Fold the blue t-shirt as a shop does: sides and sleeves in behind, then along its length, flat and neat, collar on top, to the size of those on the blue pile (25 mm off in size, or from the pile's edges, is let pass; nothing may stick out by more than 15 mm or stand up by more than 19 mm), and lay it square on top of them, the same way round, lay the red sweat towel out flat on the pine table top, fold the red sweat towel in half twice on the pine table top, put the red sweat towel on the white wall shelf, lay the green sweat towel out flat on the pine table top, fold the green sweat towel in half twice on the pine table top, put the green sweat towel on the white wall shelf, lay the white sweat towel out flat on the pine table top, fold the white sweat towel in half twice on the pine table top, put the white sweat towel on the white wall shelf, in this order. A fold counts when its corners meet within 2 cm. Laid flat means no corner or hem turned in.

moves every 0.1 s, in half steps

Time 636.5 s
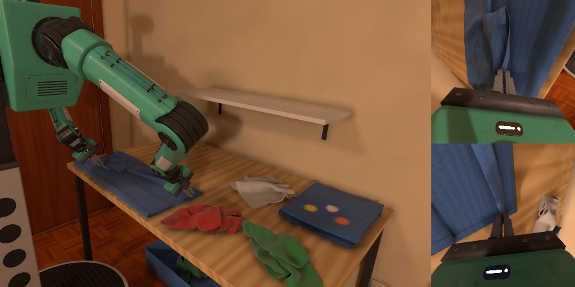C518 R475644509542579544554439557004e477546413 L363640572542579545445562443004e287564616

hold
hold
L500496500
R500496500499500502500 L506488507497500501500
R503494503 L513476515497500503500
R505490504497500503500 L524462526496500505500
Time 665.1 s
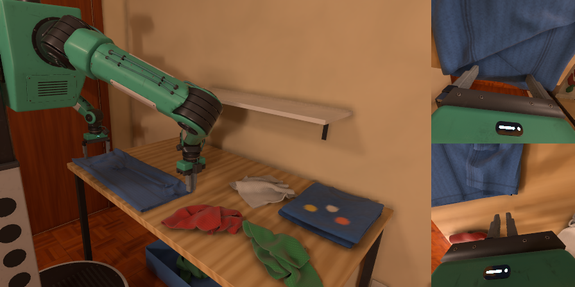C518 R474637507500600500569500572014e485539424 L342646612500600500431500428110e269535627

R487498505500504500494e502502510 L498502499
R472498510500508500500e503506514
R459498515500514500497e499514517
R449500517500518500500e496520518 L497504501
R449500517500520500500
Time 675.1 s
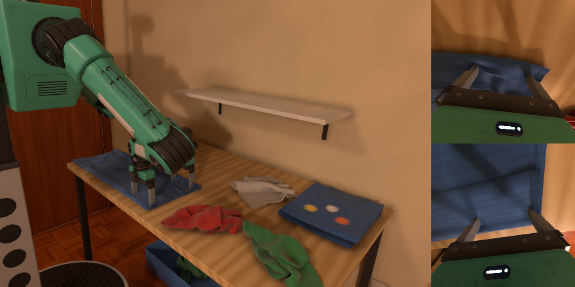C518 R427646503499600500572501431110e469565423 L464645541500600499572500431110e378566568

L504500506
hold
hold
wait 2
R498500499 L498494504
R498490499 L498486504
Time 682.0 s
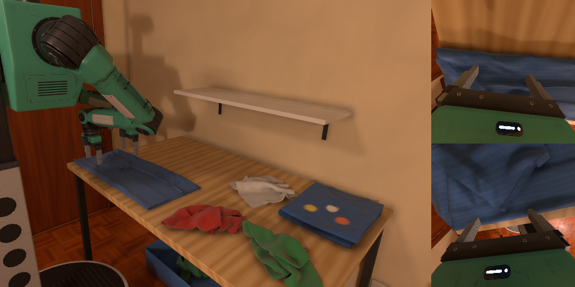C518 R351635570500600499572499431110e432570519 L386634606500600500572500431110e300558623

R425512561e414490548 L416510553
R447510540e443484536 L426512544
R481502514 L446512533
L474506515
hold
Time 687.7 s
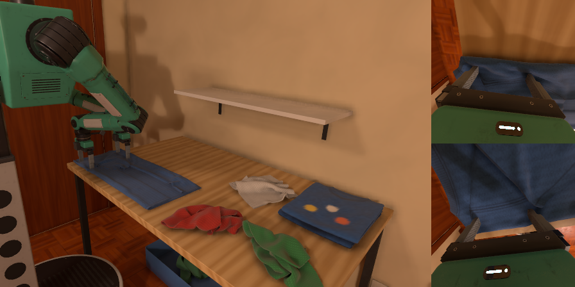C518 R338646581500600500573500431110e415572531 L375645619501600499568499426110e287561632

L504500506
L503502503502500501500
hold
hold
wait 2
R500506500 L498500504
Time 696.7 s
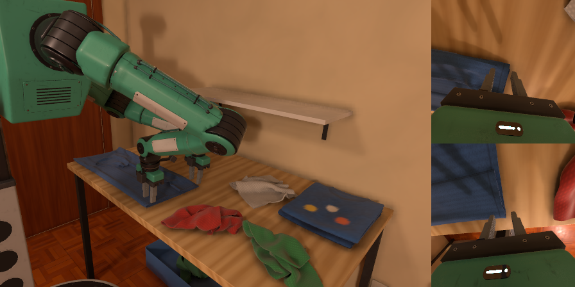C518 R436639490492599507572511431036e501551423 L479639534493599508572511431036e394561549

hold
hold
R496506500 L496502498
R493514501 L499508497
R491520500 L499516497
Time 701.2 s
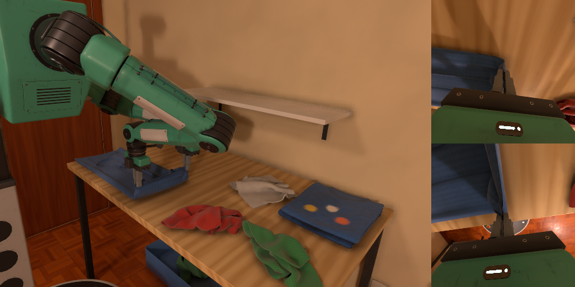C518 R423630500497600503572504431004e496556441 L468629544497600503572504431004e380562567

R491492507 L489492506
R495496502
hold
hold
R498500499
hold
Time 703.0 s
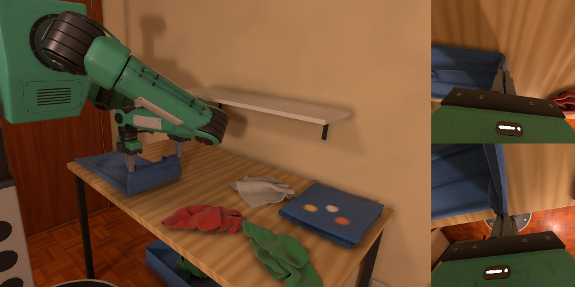C518 R413618509499600501572501431004e491555458 L457616553500600501572501431004e368559579

R451440542 L454440541496500498500
R452442540497500497500 L452444540497500497500
R452444540 L451444542
R451444542497500497500 L453444543498500499500
R452446540e460478567 L454444541496500498500
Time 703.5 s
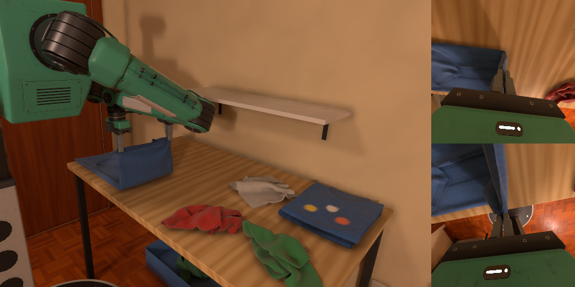C518 R401602521502600498572497431004e481553477 L445601565502600499572498431004e354554590

R451446542497500497500 L451444542
R451446542e458466567 L451448542496500498500
R449446543498500499500e461444570 L449448543496500498500
R451448542498500499500e461434568 L450448544
R450448544499498497500e457426569 L450448544499498497500
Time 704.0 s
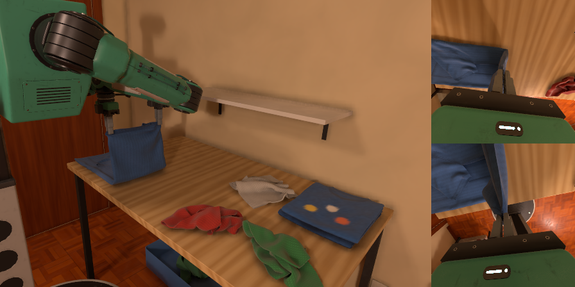C518 R387588533504600496572494431004e469540497 L431587578504600496572494431004e339547598

R451450542499500497500e453442558 L451450542497500497500
R452452540498500499500e450462546 L451452542
R460460533498500499500e457474534 L459460534498500499500
R473472523e469468526 L473470523
R486484511e485474515 L487484510
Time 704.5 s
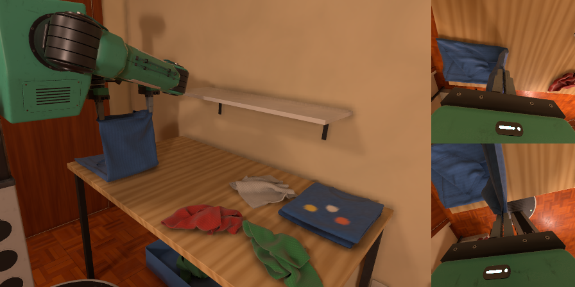C518 R376577544506600494572491431004e457528509 L419576588506600494572491431004e326541602

R497494501
L502498496
hold
hold
hold
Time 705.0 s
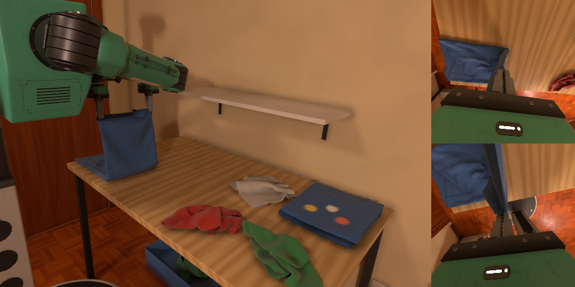C518 R375577544506600494572492431004e457527509 L419575589506600494572492431004e326540602

R500498496
L502498495
hold
hold
R500496496
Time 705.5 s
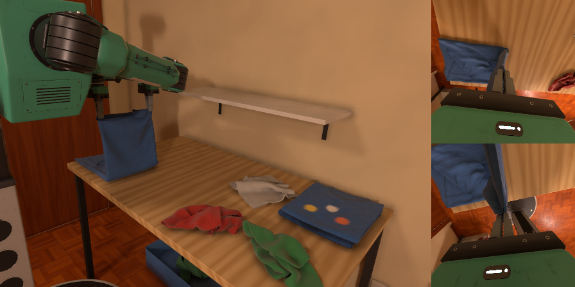C518 R375577544506600494572492431004e457527509 L419575589506600494572492431004e326540602

hold
hold
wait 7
R502498496 L502496496
R502498495 L502496495 B500501500
R505498493 L503498493 B500502500
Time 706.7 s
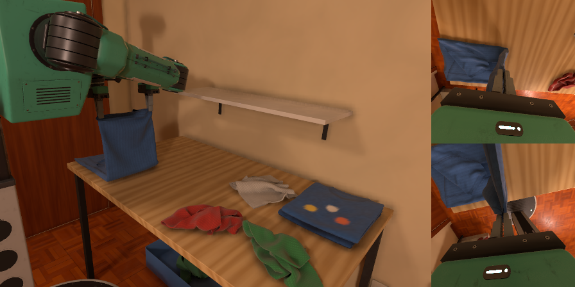C518 R376576544506600494572492431004e457527509 L420575588506600494572492431004e326540602

R505500493 L505498493 B499503500
R505500493 L505498493 B499504500
R506498492 L505498493 B500505500
R507498490 L508498492 B500505500
R508498491 L510498491 B499505500
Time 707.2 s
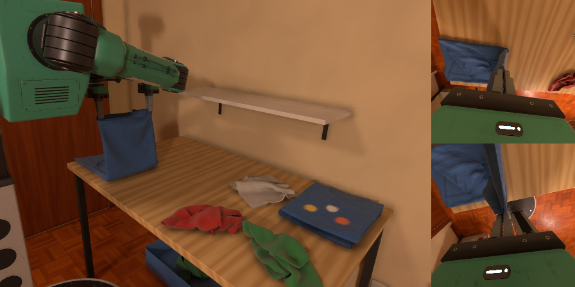C518 R375577544506600494572492431004e458527510 L419575589506600494572492431004e326541603

R509498489 L511498490 B499506500
R510496487 L510496487 B499507500
R512498488 L510498487 B499507500
R514498489498500499500 L512498488 B499507500
R515498487 L515498487 B499508500
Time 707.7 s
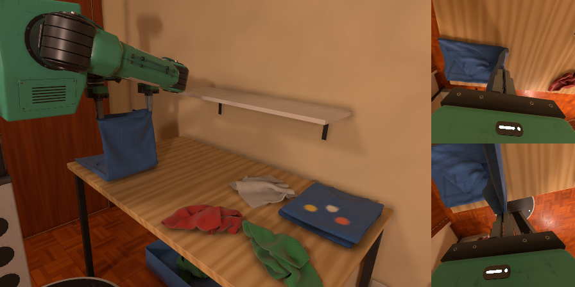C518 R376576544506600494572491431004e458527510 L419575588506600494572492431004e327541605

R515498487 L517498486 B499509500
R515498487 L515498485 B499510500
R515498485 L515498485 B499511500
R516498483 L515498485 B499511500
R518498484 L518498484e520496500 B499511500
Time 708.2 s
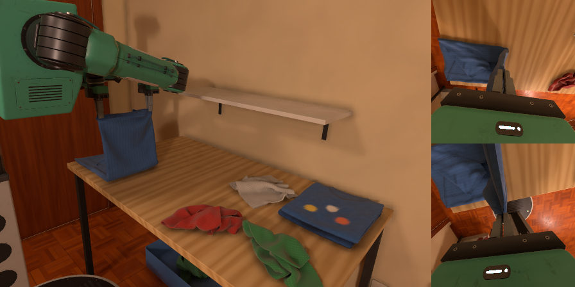C518 R375576544506600494572491431004e458528511 L419575589506600494572492431004e327542607

R519498482 L521498483 B498512500
R520498480 L521496481 B498512500
R520498480 L520498480 B499512500
R521498481 L521498481 B499513500
R523500482 L523498482 B498514500
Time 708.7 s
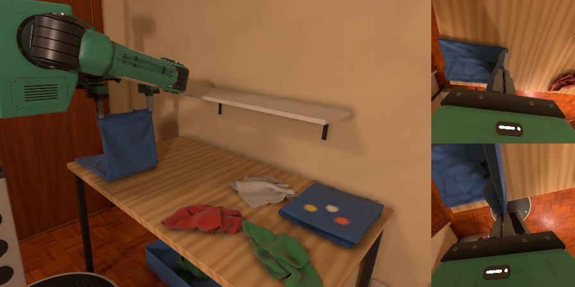C518 R376576544506600494572491431004e458528511 L420575588506600494572492431004e328542610

R521500481 L521498481 B498514500
R522498479 L520498478 B498514500
R522498479 L522498479 B498515500
R525498478 L524498480 B498515500
R525498478 L527498479 B499515500
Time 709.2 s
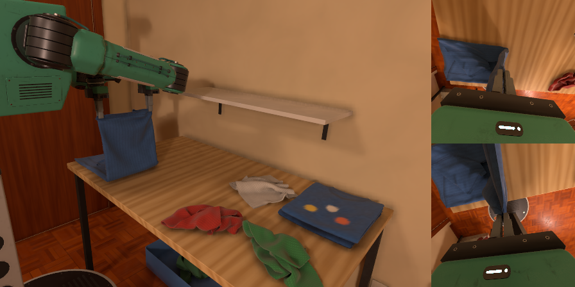C518 R376576544506600494572491431004e457528510 L419575588506600494572492431004e329543613

R527498479e527492477 L527498479 B499516501
R525498478 L527496479 B498516501
R523498477 L525498478 B498516500
R524498475 L525498474 B498517500
R527498477 L526498476 B498517500
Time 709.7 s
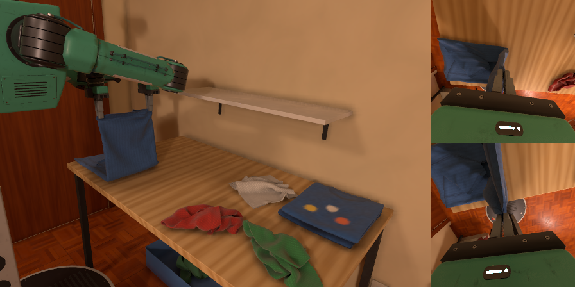C518 R375576544506600494572491431004e457527510 L419575588506600494572492431004e329543616

R527498477 L527498479 B498517500
R527498477 L527498477 B498517500
R526498476 L527498477 B498517500
R526498476 L527498477 B498517500
R526500476 L526496476 B498517500
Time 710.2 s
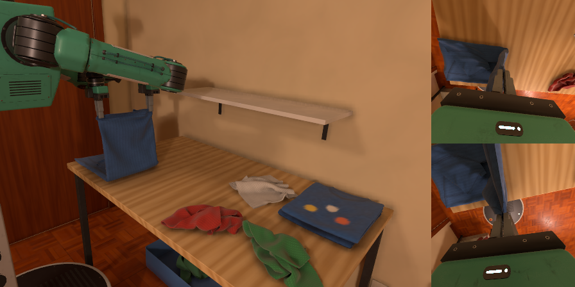C518 R376576544506600494572491431004e456527507 L420575588506600494572492431004e330543618

R526500476 L525498478 B498517500
R527498477 L527498477 B498518500
R527498479 L527498477 B498518500
R526498476 L527498477 B498518500
R526498476 L527498479501500498500 B498517500
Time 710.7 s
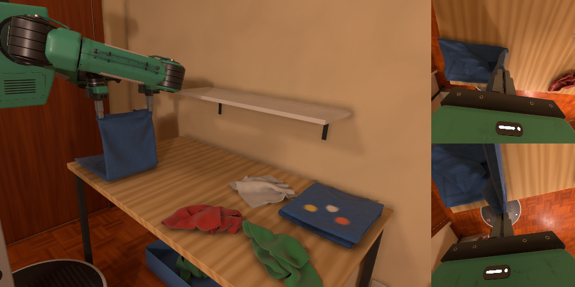C518 R376576544506600494572492431004e455526504 L420575589506600494572492431004e330543619

R525498478 L525496478 B498517500
R527498477 L526498476e528490486 B498517500
R525498478 L526498476 B498517500
R525498478 L527498479 B498517500
R525498478 L524498480 B498517500
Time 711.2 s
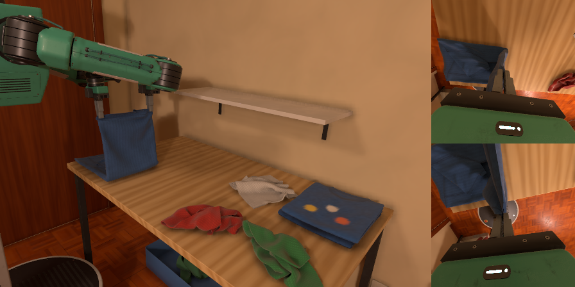C518 R376576544506600494572492431004e452525500 L420575588506600494572492431004e330541620

R525498478e519488462 L523498482 B498516500
R525500478 L525498478 B498516500
R522498479 L522498479 B498516500
R522498479 L522498479 B498516500
R521498483 L521496481 B498515500
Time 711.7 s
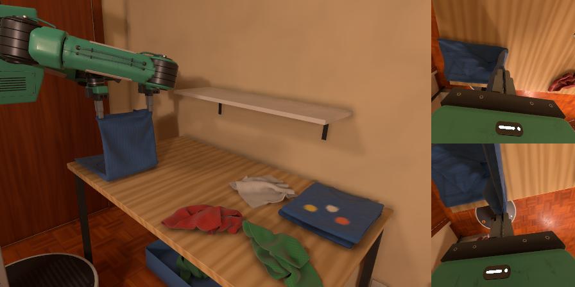C518 R376576544506600494572492431004e450523495 L420575588506600494572492431004e330540620

R521498483 L521498481 B498515501
R522498479 L523498482 B498515501
R521498481 L521498483 B498515500
R521498483 L519496482 B498514500
R518498484 L518498484 B499514500
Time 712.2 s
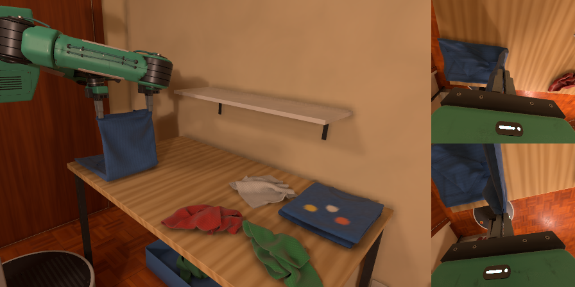C518 R376576544506600494572492431004e446522490 L420575588506600494572492431004e329538620

R518498484 L518498484 B499513500
R517498486 L517498486 B498512500
R516498483 L517496486 B498512500
R513498484 L515496485 B499512500
R515498487 L515498487 B499512500
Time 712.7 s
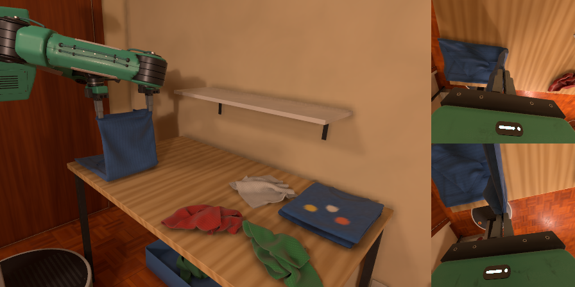C518 R376576544506600494572492431004e442520486 L420575588506600494572492431004e329537619

R514498489 L514498489 B499511500
R512498488 L514498489 B499510500
R512498488 L513498486 B499509500
R512498488 L512498488 B499509500
R512498488 L511496490 B499509500
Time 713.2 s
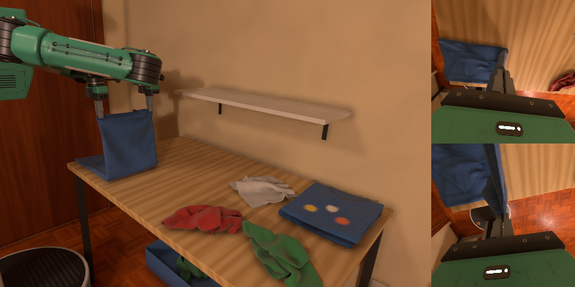C518 R376576544506600494572492431004e438519482 L420575588506600494572492431004e328535618

R508498491 L508496491 B499508500
R508498492 L507498494 B499507500
R508498492 L507498494 B499507500
R506498492 L508498491 B499506500
R506498492e503488484 L506496492 B499505500
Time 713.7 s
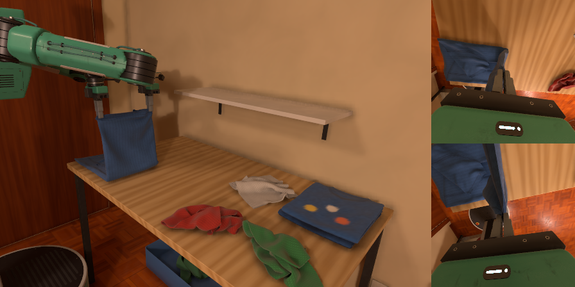C518 R375576544506600494572491431004e435519479 L420575588506600494572492431004e327534617

R505498493e501492487 L504496495 B499505500
R502498495e500498491 L504498495 B500504500
R502498496e500500491 L502498496 B500503500
R503498497e500500489 L502498496 B500503500
Re501500492
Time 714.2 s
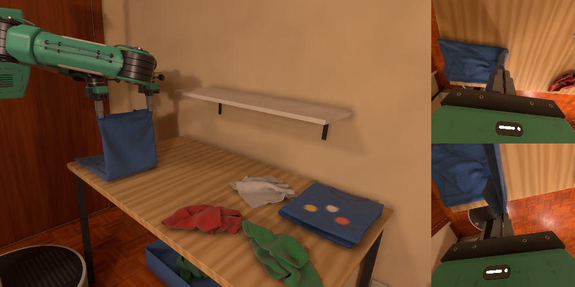C518 R376576544506600494572492431004e434517478 L420575588506600494572492431004e327533616

R497498497 B500502500
L498498499
hold
R497498501
hold
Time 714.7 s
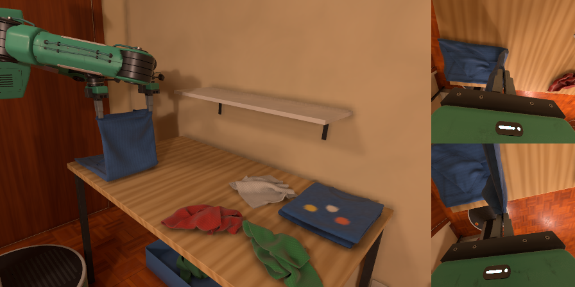C518 R376576544506600494572491431004e433517478 L420575589506600494572492431004e327533616

hold
hold
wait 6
R496500500 L496500500
R488510508499500497500 L488508508499500497500
R478522516497500497500 L477520518497500497500
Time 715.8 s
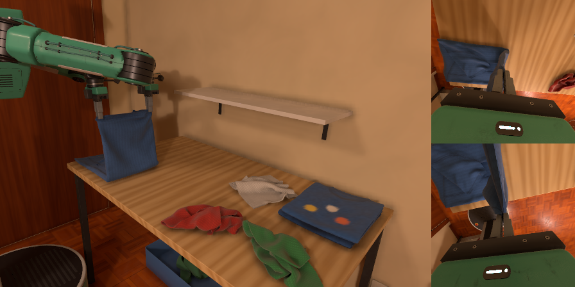C518 R374578545507600493572491431004e433518479 L418577590507600494572491431004e326534618

R466534529495500496500 L465534530495500496500
R457544538493500495500 L455544537493500495500
R454550541494500493500 L453550538494500493500
R455550539494500493500 L453550538494500493500
R455550537494500493500 L454550536493500495500
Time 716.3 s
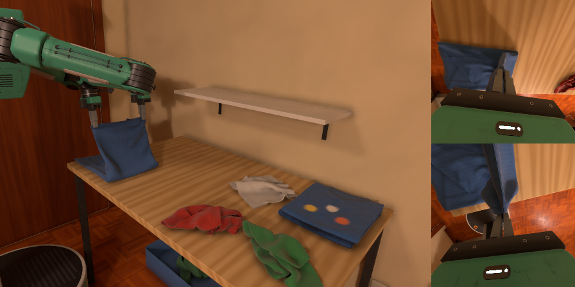C518 R364591555512599488571483432004e429529501 L407590600512599489571483432004e312546628

R455550537496500494500 L454548536493500495500
R455550537496500494500e468532573 L453550538494500493500
R455550537494500493500 L453550538494500493500e441530531
R455548539494500493500 L453550538492500492500
R455550539494500493500 L455550539492500492500
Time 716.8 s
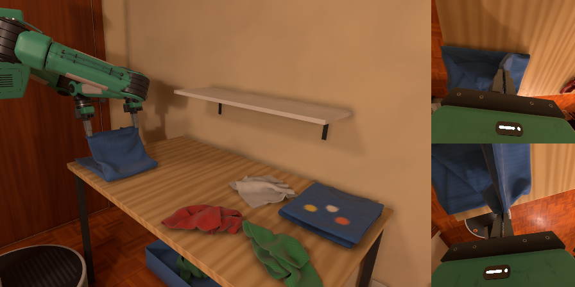C518 R352605566518597482570475433004e419539521 L395604611518597483570475433004e296556637

R458550536495500491500 L455550537492500492500
R458550536493500491500 L456550535492500492500
R458550536492500492500 L456550535492500492500
R456552535492498492500 L458550536491500492500
R458550536492498492500 L458550536491500492500
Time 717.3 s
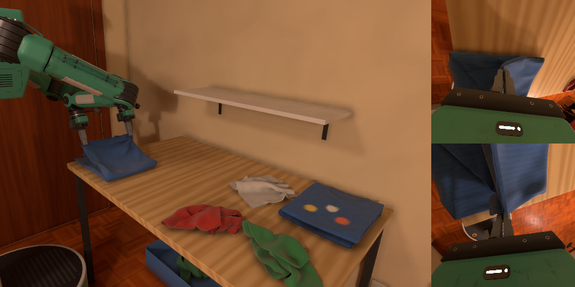C518 R340620576525594476568465436004e405549537 L384618621525594476568465435004e279564641

R458550536492500492500 L455552537493500491500
R458548536493500491500e435522550 L455548537493498491500
R456548535493500491500e428520549 L454548536491498490500
R455544537493500491500 L455544537491500490500
R458542536493500491500 L458542536491500490500
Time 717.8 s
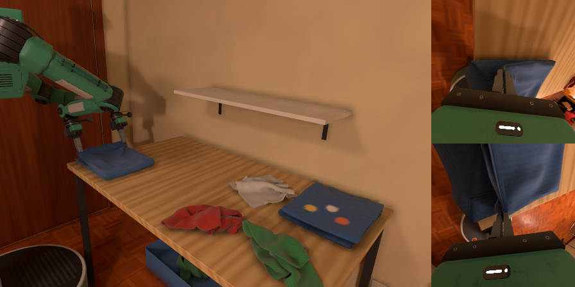C518 R329633587533589468564454439004e385556551 L372632632533589469564454438004e263569641

R466534529492500492500 L466534529492500492500
R476524520496500494500 L473524521493500495500
R487510510499498497500 L487510510497500497500
hold
R501498498500500500500
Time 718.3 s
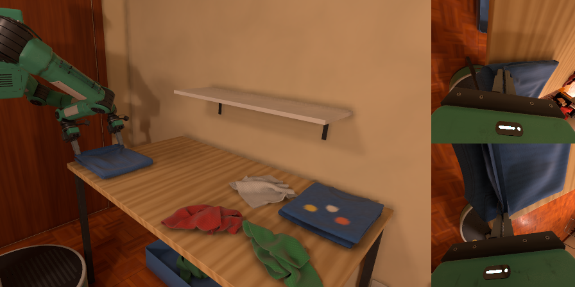C518 R324638591536587466563450440004e374559556 L367636636536587466563450440004e257571641

hold
hold
hold
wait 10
R499500497 L499498497
R496506500 L496506500498500499500e501498503
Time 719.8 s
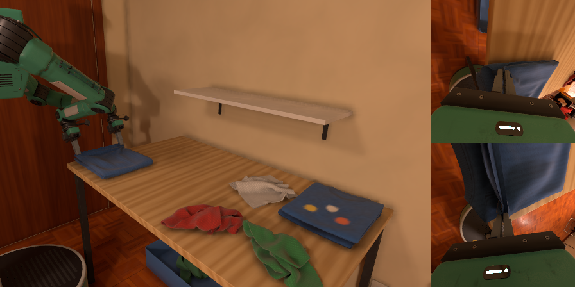C518 R324638591536586465563450440004e374559556 L367636636536587466563450440004e257571641

R494512504498500499500 L493512501
R494516504499500497500 L490514502499500497500
R492514503499500497500 L490514502499500497500
R495508502 L493508501
hold
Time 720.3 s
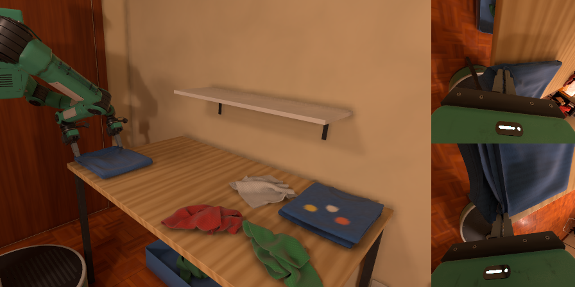C518 R322641593538586464562448441004e369561557 L365640637538586464562448441004e255572641

hold
hold
hold
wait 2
R499496497500500500515 L498496499500500500514
R498494499500500500512 L498492499500500500512
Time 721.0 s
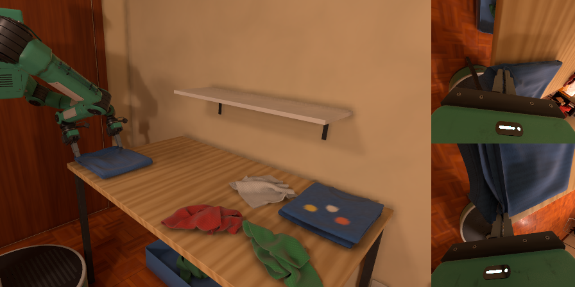C518 R322641593537586464562448441008e370561557 L365640638537586464562448441010e255572641

R498494499
hold
hold
L501498498
hold
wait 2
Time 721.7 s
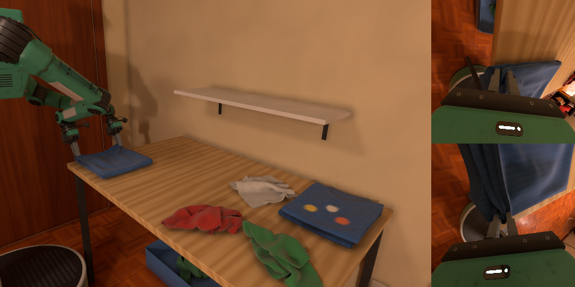C518 R322641593537586464562448441016e369560557 L365640638538586464562448441016e255572641

R491488505503500503500 L491488505503500503500
R484478513508500508500 L484478511508500508500
R483474514509500508500 L483472514509500508500
R485476513508500508500e508486508 L483476514508500508500
R492486508505500504500 L489486506504500506500
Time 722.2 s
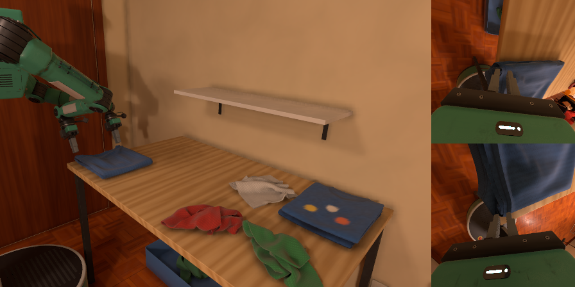C518 R319636596532590469565456438016e371558558 L361635641532590469565455438016e253569644

hold
R499498497
hold
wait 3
R505498493500500500534 L502498496500500500534
R508500491502500501500 L503498493502500501500
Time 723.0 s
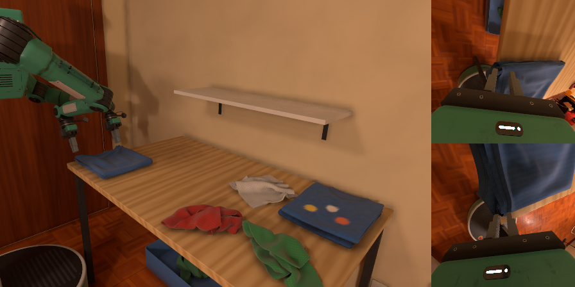C518 R319636596532590470565456438028e371558558 L361634641532590470565456438037e253568645

R511500490 L504500491
R511502490501500503500 L505502489502500501500
R508510492 L503510493
R507518494 L502516495
R504526495 L502524496
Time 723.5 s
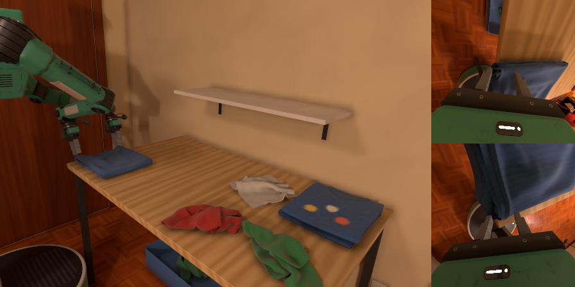C518 R321639595531590470565457438050e374559556 L362637640531590470565457438050e254569644

R502530496 L502530496
R499528497 L500528496
R499524497 L499524497
R501520498 L499520497
R501516498 L499516497
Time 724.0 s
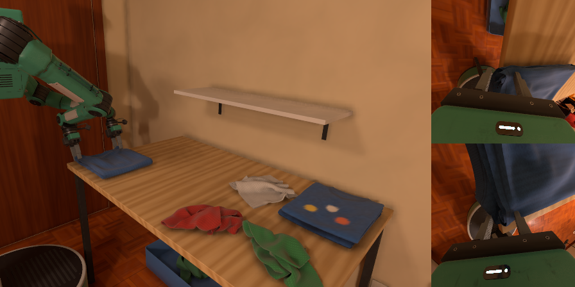C518 R321646594531590470565457438050e371562554 L362645639531590470565457438050e256572641

R501512498 L501512498
R499508497 L501506498
hold
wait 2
R501500498502500501500
hold
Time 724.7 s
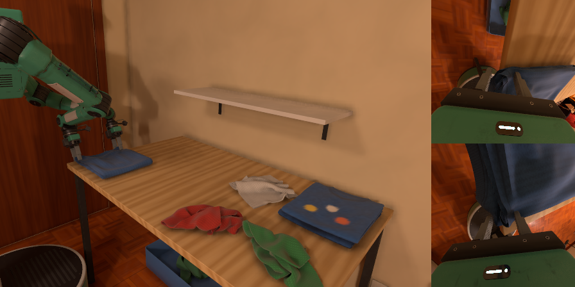C518 R321647595531590471565457437050e370563554 L363646639531590470565457438050e256572640

R499502497502500501490 L499500497502500501460
R499502497500500500490 L499500497502500501460
R498498499500500500490 L498500499501500503490
R497498501501500503490 L495504502501500503491
R497496503501500503490 L498498499499500502490
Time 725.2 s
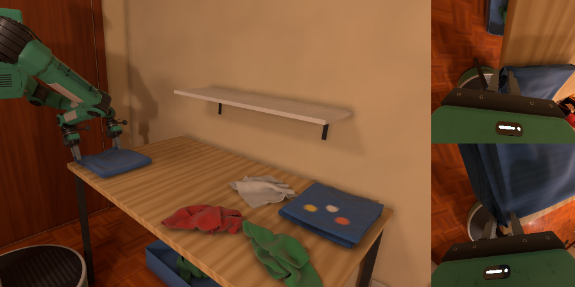C518 R321647595531590470565457437030e370563555 L363645639532590470565456438014e256572640

R495496502501500503490e499492506 L495498502501500503491
R495492502502500501490 L496496500502500501490
R496492500502500501490 L496494500502500501490
R498494499501500503490 L498494499502500501490
R499498497501500503493
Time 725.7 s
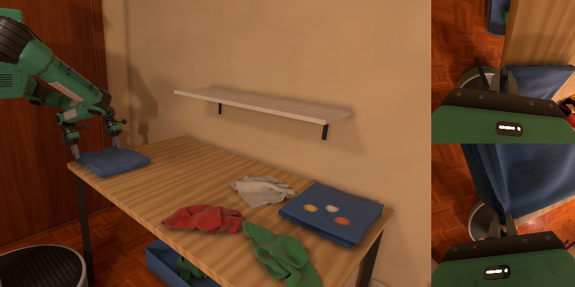C518 R320645595531590471565457437010e370561556 L362644640531591471565457437011e255572641

R499500497500500500494 L501498498500500500493
R499502497500500500495 L498500499500500500495
R498502499502500501495
L498504499
R501502498
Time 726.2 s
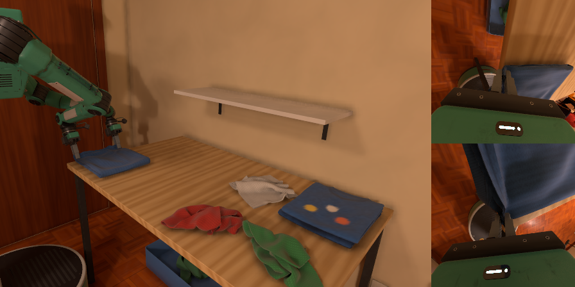C518 R320645595531590471565457437009e370561556 L362643640532590471565457438007e255571641

R501502498499500502500
hold
hold
hold
R500490496 L501494498
R500478496 L501480498501500503500
